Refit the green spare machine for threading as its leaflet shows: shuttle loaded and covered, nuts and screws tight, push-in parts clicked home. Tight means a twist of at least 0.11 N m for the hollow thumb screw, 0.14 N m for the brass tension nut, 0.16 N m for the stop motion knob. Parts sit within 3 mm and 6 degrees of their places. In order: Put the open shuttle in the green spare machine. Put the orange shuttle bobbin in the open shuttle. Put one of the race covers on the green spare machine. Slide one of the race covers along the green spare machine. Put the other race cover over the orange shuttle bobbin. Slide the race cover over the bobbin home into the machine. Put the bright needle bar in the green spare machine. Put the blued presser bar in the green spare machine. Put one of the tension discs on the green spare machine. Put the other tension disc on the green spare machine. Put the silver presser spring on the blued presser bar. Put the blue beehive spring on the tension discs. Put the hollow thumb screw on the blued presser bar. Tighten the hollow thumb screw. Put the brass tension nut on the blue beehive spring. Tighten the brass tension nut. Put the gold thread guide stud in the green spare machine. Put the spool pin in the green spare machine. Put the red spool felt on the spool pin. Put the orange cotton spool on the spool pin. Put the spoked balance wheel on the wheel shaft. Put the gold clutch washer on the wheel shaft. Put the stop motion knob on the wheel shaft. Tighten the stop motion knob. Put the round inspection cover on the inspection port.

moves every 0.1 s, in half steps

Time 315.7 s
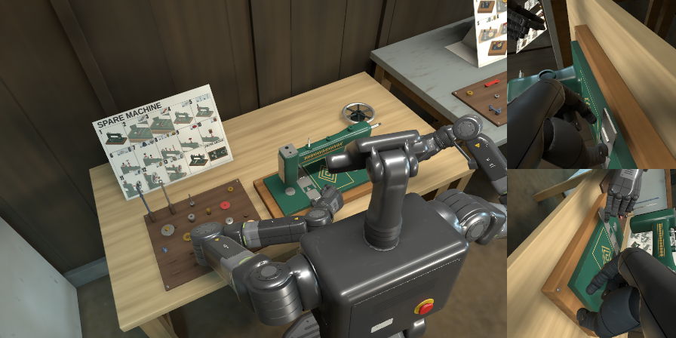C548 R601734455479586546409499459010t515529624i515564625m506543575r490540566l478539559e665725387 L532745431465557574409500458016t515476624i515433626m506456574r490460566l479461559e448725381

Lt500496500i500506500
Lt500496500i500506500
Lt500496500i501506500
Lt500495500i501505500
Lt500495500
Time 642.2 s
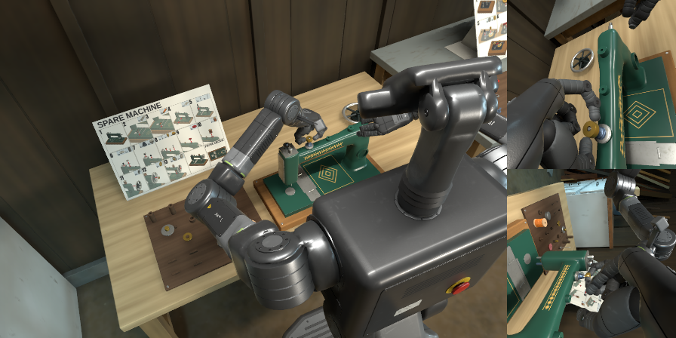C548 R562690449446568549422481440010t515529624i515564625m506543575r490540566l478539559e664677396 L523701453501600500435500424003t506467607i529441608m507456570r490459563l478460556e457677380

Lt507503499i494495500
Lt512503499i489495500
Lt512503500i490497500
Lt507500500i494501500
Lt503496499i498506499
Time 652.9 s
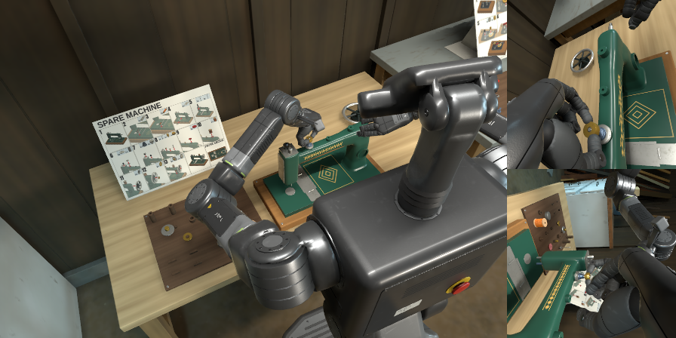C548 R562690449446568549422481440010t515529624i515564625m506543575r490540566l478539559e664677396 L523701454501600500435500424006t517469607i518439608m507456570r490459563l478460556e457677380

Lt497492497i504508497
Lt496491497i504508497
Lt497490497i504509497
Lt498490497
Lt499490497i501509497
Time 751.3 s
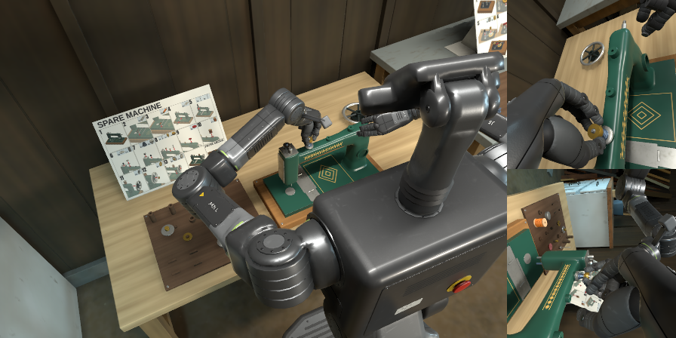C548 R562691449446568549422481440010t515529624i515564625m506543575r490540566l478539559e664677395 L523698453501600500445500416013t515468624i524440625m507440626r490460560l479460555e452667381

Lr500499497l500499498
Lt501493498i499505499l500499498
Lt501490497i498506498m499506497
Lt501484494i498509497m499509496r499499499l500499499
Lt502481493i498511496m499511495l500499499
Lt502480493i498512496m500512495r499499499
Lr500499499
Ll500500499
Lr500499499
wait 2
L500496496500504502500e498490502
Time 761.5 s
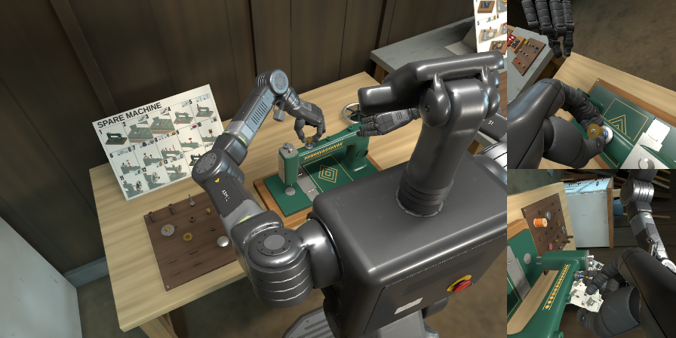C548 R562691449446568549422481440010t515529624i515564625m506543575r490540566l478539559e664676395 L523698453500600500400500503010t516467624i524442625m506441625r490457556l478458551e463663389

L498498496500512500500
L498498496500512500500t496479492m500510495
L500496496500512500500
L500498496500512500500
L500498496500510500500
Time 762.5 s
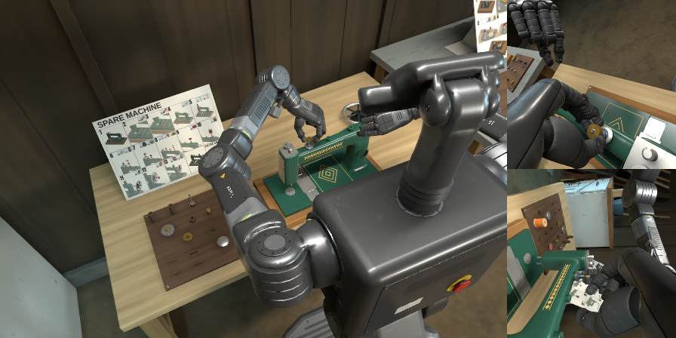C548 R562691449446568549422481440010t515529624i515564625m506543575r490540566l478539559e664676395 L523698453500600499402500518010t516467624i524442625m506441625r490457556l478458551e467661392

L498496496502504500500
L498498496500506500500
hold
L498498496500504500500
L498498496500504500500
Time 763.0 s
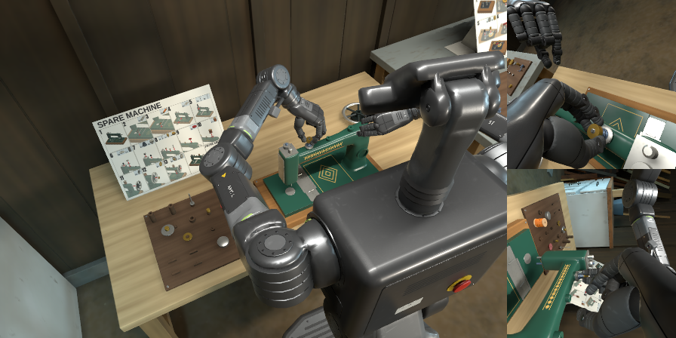C548 R562691449446568549422481440010t515529624i515564625m506543575r490540566l478539559e664676395 L523698453500600500402500521010t516467624i524442625m506441625r490457556l478458551e468661392

L500498496500506500500t495479492i498510496m500510496
L500498496500506500500
hold
L498498496500504500500
L498498496500506500500
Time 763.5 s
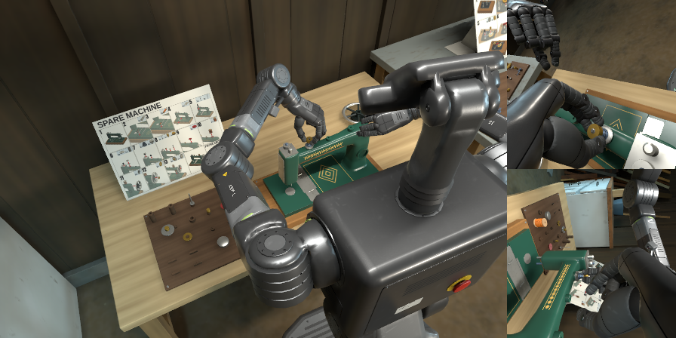C548 R562691449446568549422481440010t515529624i515564625m506543575r490540566l478539559e664676395 L523698453500600500403500525010t516467624i525442625m507441625r490457556l478458551e469660392

hold
L498496496500504500500
L498496496500506500500
hold
L500498496500504500500
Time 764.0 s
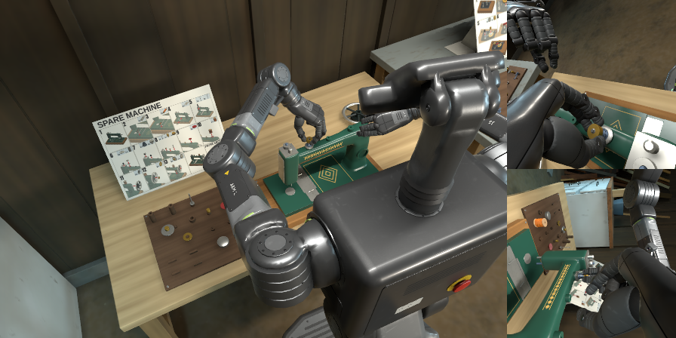C548 R562691449446568549422481440010t515529624i515564625m506543575r490540566l478539559e664676395 L523698453500600499404501528010t516467624i525442625m507441626r490457556l478458551e470660393

L500498496502504500500
L500496496502506500500
L498496496500506500500
L498498496498506500500
L498498496500508500500t503480493
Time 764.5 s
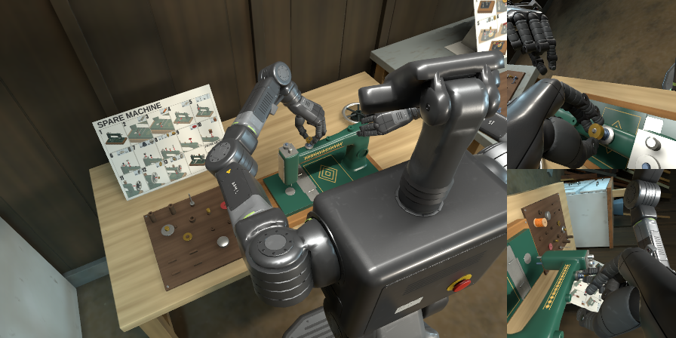C548 R562691449446568549422481440010t515529624i515564625m506543575r490540566l478539559e664676395 L524698453501600500405501532005t505463622i525442625m507443625r490457556l478458551e471659394

L498496494500510502500t507482494i497511496
L496496494t511485495i496512495m499508496
Lt513487496i497510496m499508496
hold
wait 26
L498498496500500500500
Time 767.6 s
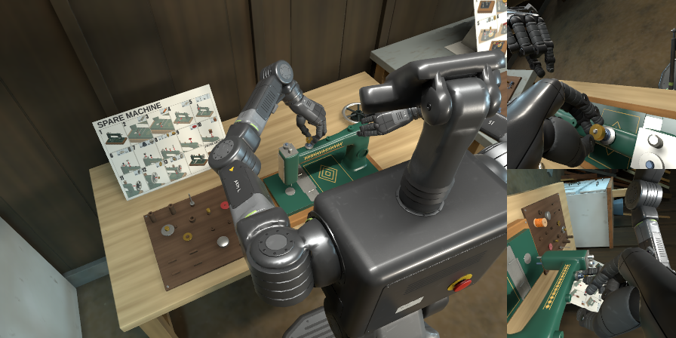C548 R562691449446568549422481440010t515529624i515564625m506543575r490540566l478539559e664676395 L524698453500600500407500536001t504460621i525442625m507445624r490457556l478458551e473658394

hold
hold
hold
L500498496500500500500
hold
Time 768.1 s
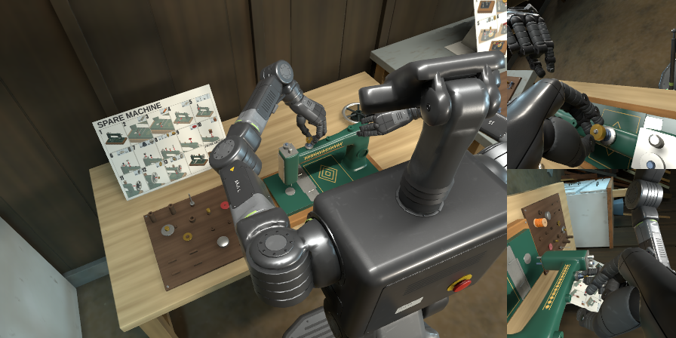C548 R562691449446568549422481440010t515529624i515564625m506543575r490540566l478539559e664676395 L525698453500600500407500536000t505460621i525442625m506447624r490457556l478458551e474658395

hold
Lt512484495i497513496m499506497
hold
L496498494t511488496i497510497m500502499r500500501l500500501
Lt509500501i499501499m500492502r500501504
Lt507513502i500490500m501484503r500502508l501503505
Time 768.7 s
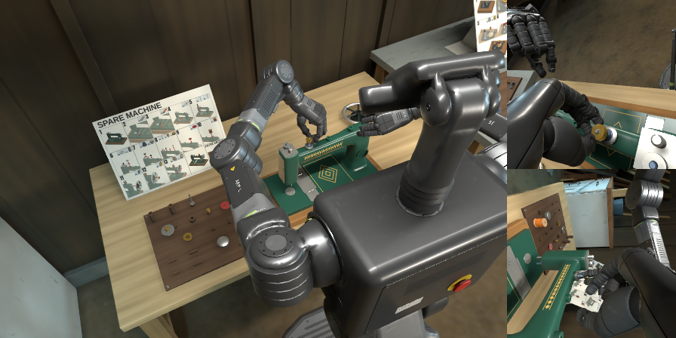C548 R562691449446568549422481440010t515529624i515564625m506543575r490540566l478539559e664676395 L525698454501600500407501536002t506461622i524441626m506446623r490458558l478458552e474658395

Lt506516503i500489500r500501505l501502505
Lt508516502i500488499m500487501
Lt507511501i499495500r500500502l500500502
Lt503503500m500496500l500500502
Lt501499500r500500502
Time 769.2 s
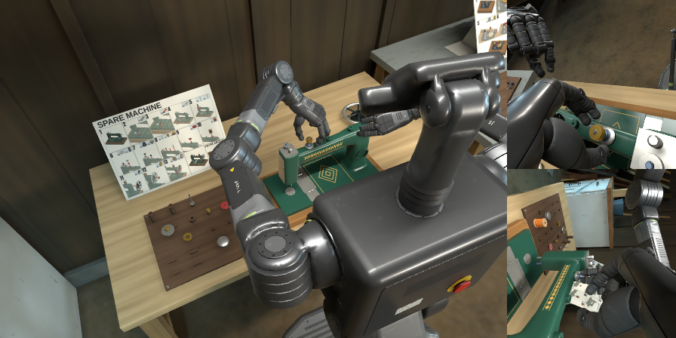C548 R562691449446568549422481440010t515529624i515564625m506543575r490540566l478539559e664676395 L524698453500600500407500536033t516479624i523430626m506430625r490459564l478461557e474658395

Lr500500502l500500502
hold
Lr500501501
Ll501500501
hold
L496494496
L492486492
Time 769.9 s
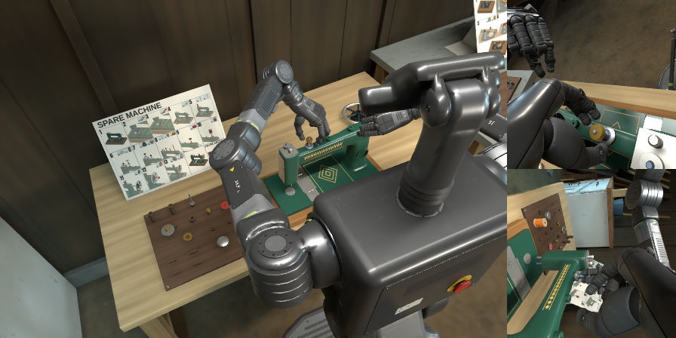C548 R562690449446568549422481440010t515529624i515564625m506543575r490540566l478539559e664676395 L524698453500600500407500536031t516477624i523430626m506430625r490460566l479461560e474658395

L492482492
L496480494
L498480496
L500480498
L500484498500488500500
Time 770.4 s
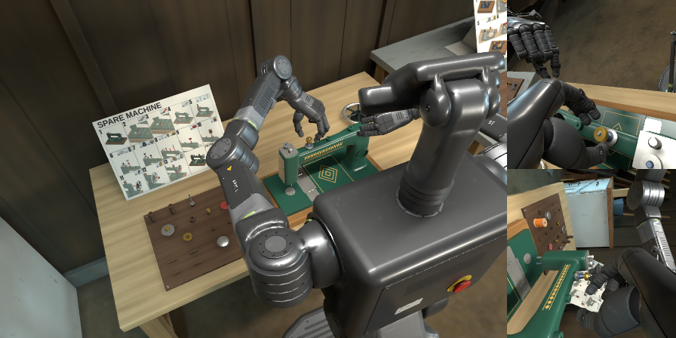C548 R562690449446568549422481440010t515529624i515564625m506543575r490540566l478539559e664676395 L523694452500600500407500536031t516477624i523430626m506430625r490460566l479461560e472656395

L500490498500474500500
L496496496500464500500
L498496496500460500500
L498496496500460500500
L500496498502460500500
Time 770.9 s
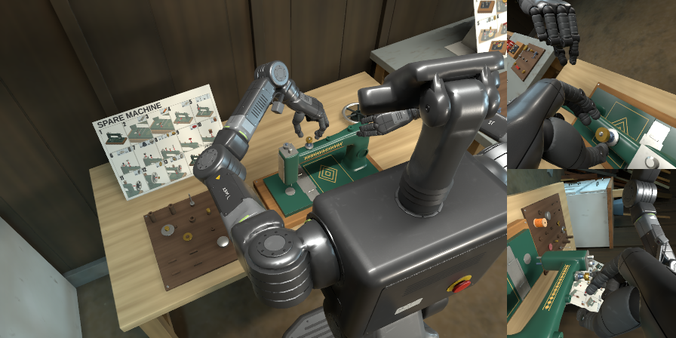C548 R562690449446568549422481440010t515529624i515564625m506543575r490540566l478539559e664676395 L523693453500600499400500503031t516477624i523430626m506430625r490460566l479461560e464660391

L498496498502460500500
L498496498500460500500e469506482
L498494498500460498500e471502484
L498494498500460498500
L498496496500460500500
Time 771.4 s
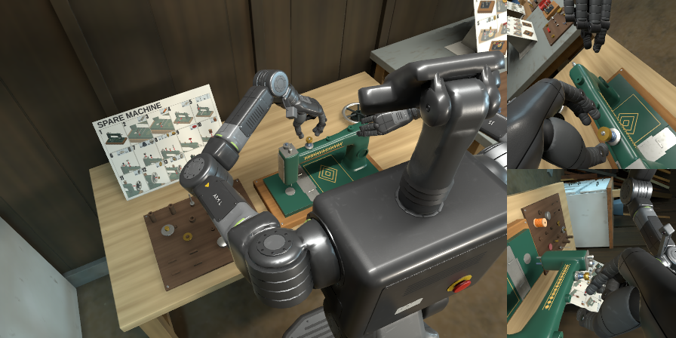C548 R562690449446568549422481440010t515529624i515564625m506543575r490540566l478539559e664676395 L523692453500600500406500467031t516477624i523430626m506430625r490460566l479461560e457662386

L498498496500460500500
L498496498500462500500
L498496498500460500500
L498496498502460500500
L498496496502460500500
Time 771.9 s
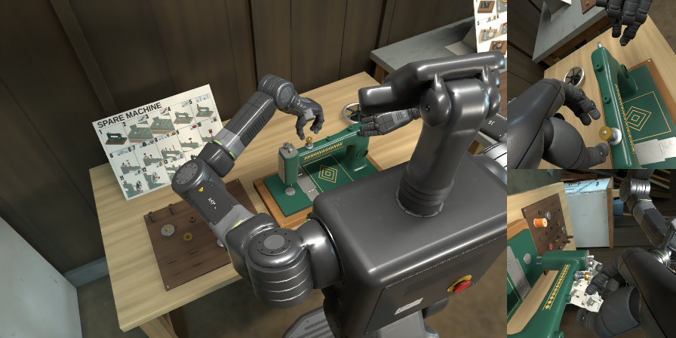C548 R562691449446568549422481440010t515529624i515564625m506543575r490540566l478539559e664676395 L522691453500600500423500436031t516477624i523430626m506430625r490460566l479461560e452663383

L498496496500460500500
L498496496500460500500
L498496496500460500500
L498496498500460500500
L498496498500470500500
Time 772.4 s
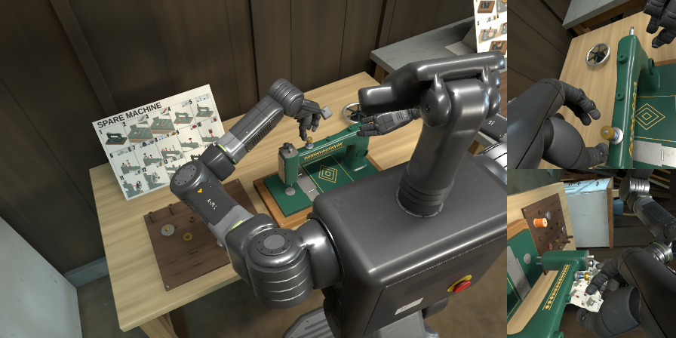C548 R562690449446568549422481440010t515529624i515564625m506543575r490540566l478539559e664676395 L522691453500600500450500413031t516477624i523430626m506430625r490460566l479461560e451663382

hold
hold
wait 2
Lt499504501i499494501m499505498
Lt499516502i497482502m499517486
Lt500525501i495471500m499526465
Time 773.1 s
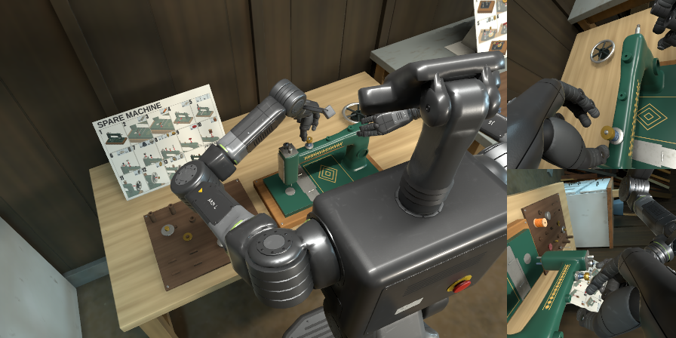C548 R562690449446568549422481440010t515529624i515564625m506543575r490540566l478539559e664676395 L522691453500600500453500412036t515481625i522423627m506437621r490460566l479461560e452664382

Lt501527498i495473497m500519461
Lt500522497i494482496m501509466
Lm501502485
Li498497499m501501493
Lm500500497
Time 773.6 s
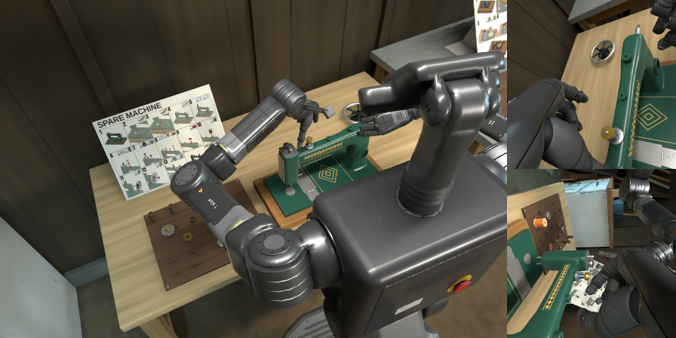C548 R562690449446568549422481440010t515529624i515564625m506543575r490540566l478539559e664676395 L522691453500600500452500412071t515512623i515394624m506457576r490460566l479461560e452664382

Lt500493501i500503501
Lt500487502i500508502
Lt500485500i500511501
Lt500488495i500512500
Lt500490490i500511494
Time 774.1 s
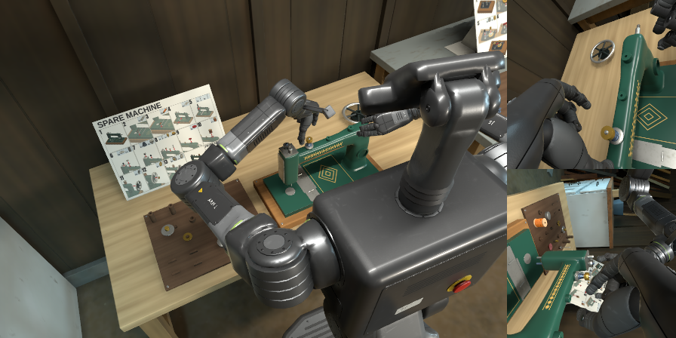C548 R562690449446568549422481440010t515529624i515564625m506543575r490540566l478539559e664676395 L522691453500600500452500412049t515496623i515406625m506457575r490460566l479461560e452664382

Lt501489483i500513486
Lt501490487i501512484
Lt501488491i501510488
Lt501490497i501510495
Lt500498499i500502498
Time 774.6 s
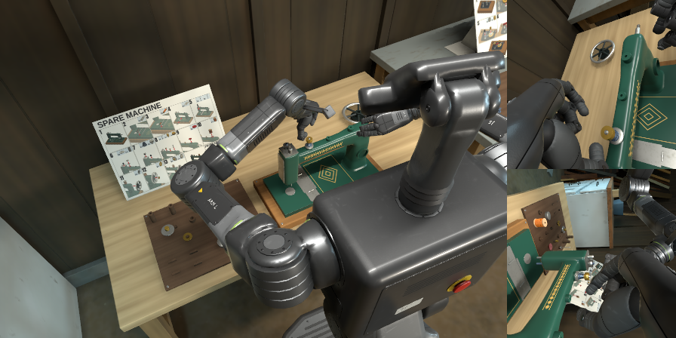C548 R562690449446568549422481440010t515529624i515564625m506543575r490540566l478539559e664676395 L522691453500600500452500412023t517479607i516425608m506457575r490460566l479461560e452664382

Lt500494498i501507497m500500497r500500498l500500498
Lt500499500i500503500m500500499r500500501l500501500
Lr500500501l500500501
Lt501500501m500500502r500500501l500500501
Lt501496499i501505499m500500499r500500499l500499499
Lt500499500i500501500m500500501r500499500l500500499
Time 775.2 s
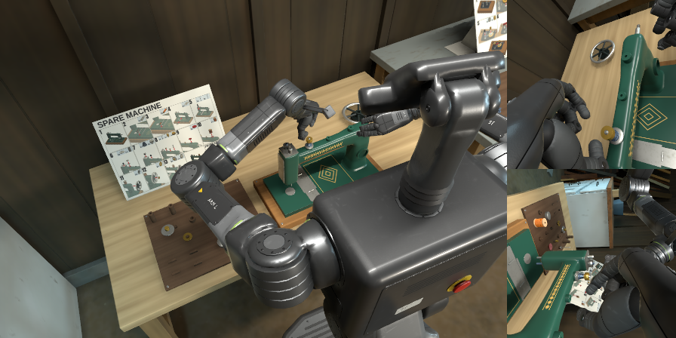C548 R562690449446568549422481440010t515529624i515564625m506543575r490540566l478539559e664676395 L522691453500600500452500412016t517475606i517431607m506457574r490460566l479461559e452664382

L498500498l500501500
L498508498r500500501l500500501
L498518496i500499500
L500522496
L500522496
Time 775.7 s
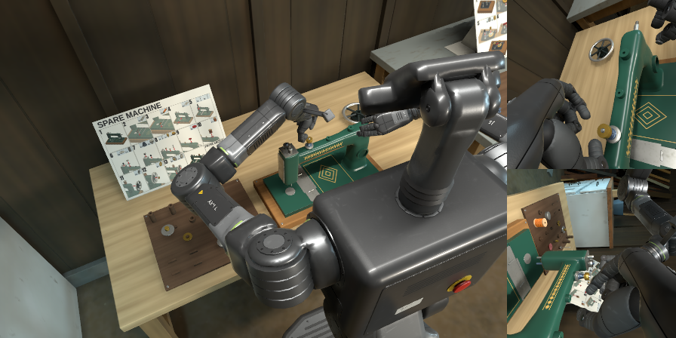C548 R562691449446568549422481440010t515529624i515564625m506543575r490540566l478539559e664676395 L521694453500600500452500412016t517475606i517431608m506457575r490460567l479461560e452665381

L500522496
L498522498
L498512498
hold
hold
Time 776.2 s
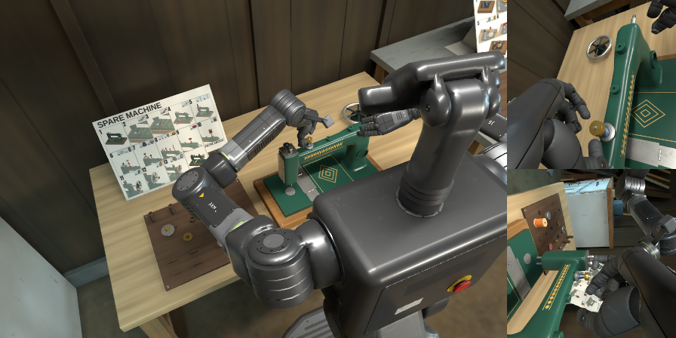C548 R562690449446568549422481440010t515529624i515564625m506543575r490540566l478539559e664676395 L521698453500600500452500412016t517475606i517431607m506457575r490460567l479461560e452668381

L504502498
L508506498
L508510498e504500504
L504512498
L500508498
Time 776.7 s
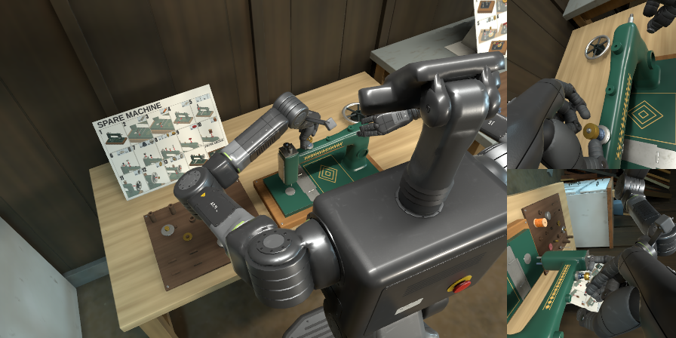C548 R562691449446568549422481440010t515529624i515564625m506543575r490540566l478539559e664676395 L523701453500600500452500412016t517475606i517431607m506457575r490460567l479461560e453668381

hold
hold
Lt500495500i500505500
hold
Lt501496500
Lt501498500i501505500
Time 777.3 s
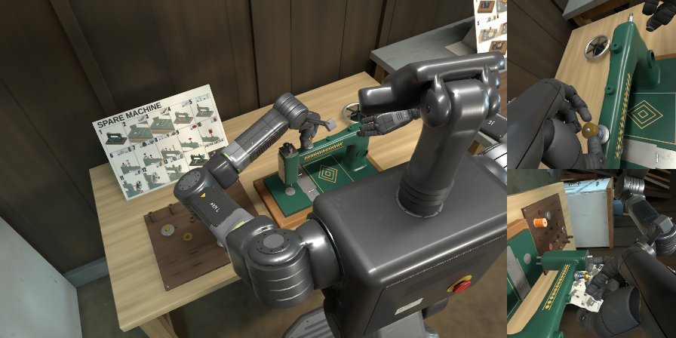C548 R562690449446568549422481440010t515529624i515564625m506543575r490540566l478539559e664676395 L523701453500600500452500412009t517471606i518436608m506457575r490460567l479461560e453668381

hold
Lt500498500i501505500
Lt500497500i499500500
Lt500501499i500501499
Lt500499498i500503498m500500498r500500498l500500499
Lt500497498i501506498m500500497r500500497l501500497
Li501505498m500500497
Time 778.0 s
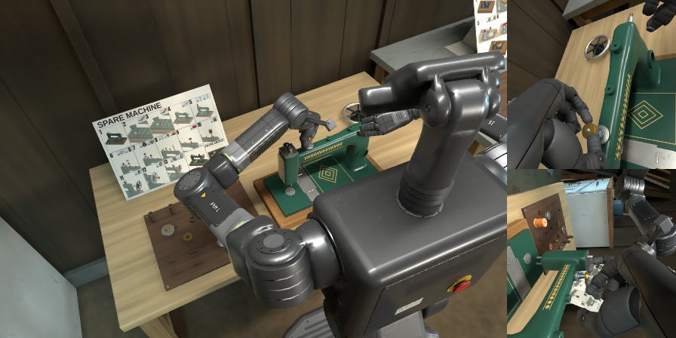C548 R562691449446568549422481440010t515529624i515564625m506543575r490540566l478539559e664676395 L523701453500600500452500412006t518469606i518439608m506457572r490460564l479461558e453668381

Lt500496499i501506498m500500497r500500497
Lt500498499i501504498m500500497r500500497l500500498
Lt500499500i500503499m500500497l500500498
Lm500500497r500499497l500500498
Lm500499498l500499498
Ll500499499
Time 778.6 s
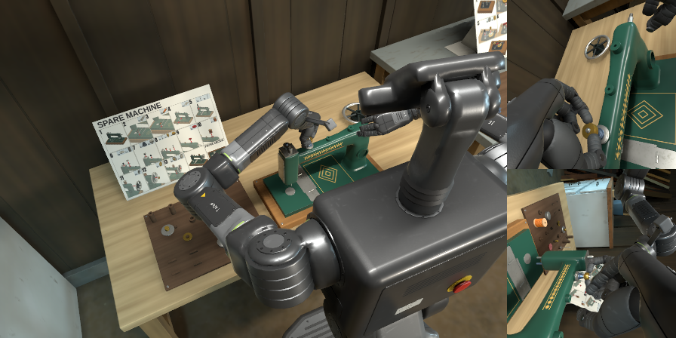C548 R562690449446568549422481440010t515529624i515564625m506543575r490540566l478539559e664676395 L523701453500600500452500412006t518469606i518438608m506456567r490459560l479460554e453668381

Lt500497498i501506497
L496498498t500494497i501508496m500500499r500499499l500500499
L496498500i502509496m500500497r500499498l500499498
hold
Lt500492496i502510495r499499498l500499498
Lt500493496i501509495m500499498r499499498
hold
Lt500491495i502511494
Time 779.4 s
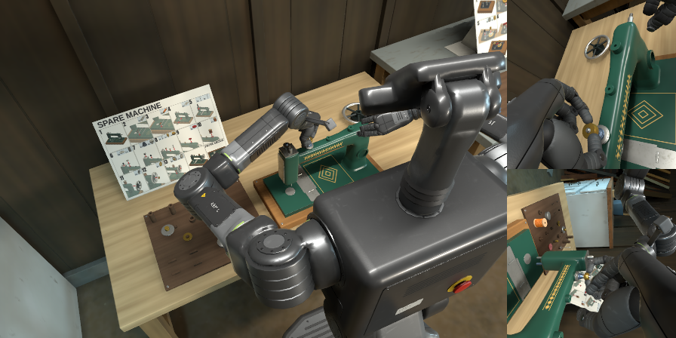C548 R562690449446568549422481440010t515529624i515564625m506543575r490540566l478539559e664676395 L523701453500600500452500412006t518469606i518439608m506455563r490457557l478458551e453668381

Lt500489494i502513493
Lt501487493i503514492
Lt500486493i503515491
Lt501484492i504517490
L496498498500504500500t500486493i503515491r500499499
L496500498500508500500t501485492i504516490
L496500500500508500500t501484491i504517489
L496500500500508500500
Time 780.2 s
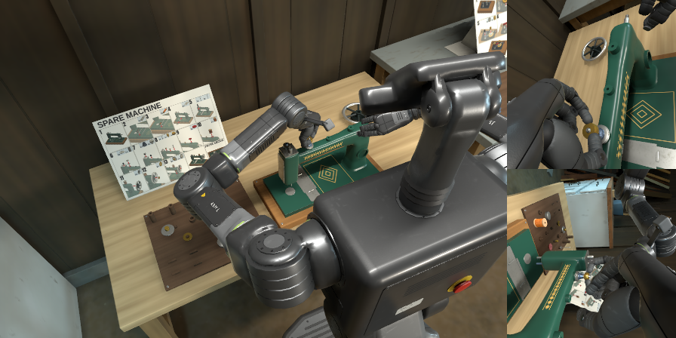C548 R562690449446568549422481440010t515529624i515564625m506543575r490540566l478539559e664676395 L523701453500600500449500414007t519469606i518439608m506455563r490457556l478458551e452668381

L496500500500508500500i504517490
L496500500500508498500
L496500498500508500500
L496500498500508500500
L496500498500508500500
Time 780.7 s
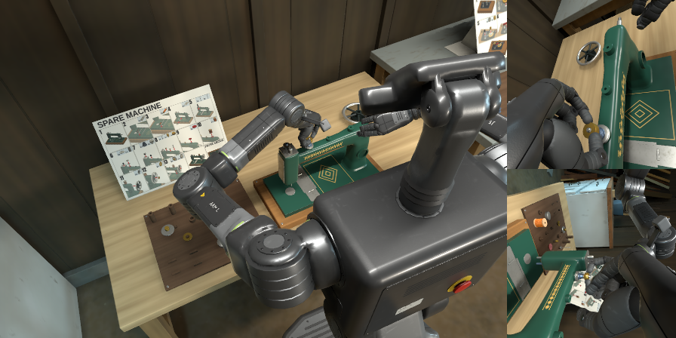C548 R562690449446568549422481440010t515529624i515564625m506543575r490540566l478539559e664676395 L523701453500600500443500418006t520468606i518439608m506455563r490457556l478458551e452668381

L496500498500508500500
L498500498500508500500
L498500498502510500500
L498500498502510498500t498485492
L498500498500508498500
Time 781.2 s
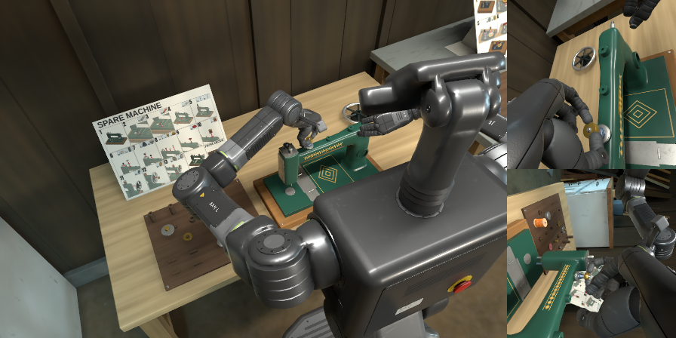C548 R562690449446568549422481440010t515529624i515564625m506543575r490540566l478539559e664676395 L523701453500600500437500423006t521468606i518439608m506455563r490457556l478458551e452668381

L498500498500508500500
L498498498500508500500
hold
hold
Lt496485491i504517489
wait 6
